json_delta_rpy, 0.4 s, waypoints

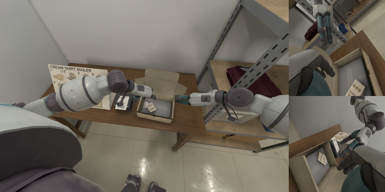R 554 -95 192, 52 31 -80, -37 92 11, 115, tips 22 -10 153, 30 125 155, 6 125 154. L 490 156 164, 25 3 -97, -42 90 -8, 70, tips 22 3 153, 22 -121 155, 8 -54 93. Base. Camera 104 24 755, 56 20 -80, 33 -94 0

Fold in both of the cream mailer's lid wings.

{"right": {"position": {"x": 0.1, "y": 0.0, "z": -0.2}, "thumb": {"thumb_x": 0.0, "thumb_y": -0.1, "thumb_z": 0.3}, "index": {"index_x": 0.0, "index_y": -0.2, "index_z": 0.0}, "middle": {"middle_x": 0.0, "middle_y": -0.1, "middle_z": -0.1}}, "left": {"position": {"x": -1.7, "y": 32.3, "z": 33.5}, "rotation": {"roll": 1.4, "pitch": -9.6, "yaw": -14.5}, "grip": 0.65, "thumb": {"thumb_x": -0.5, "thumb_y": 6.0, "thumb_z": -0.1}, "index": {"index_x": 0.1, "index_y": -4.1, "index_z": -0.5}, "middle": {"middle_x": 0.0, "middle_y": -0.1, "middle_z": 0.5}}}
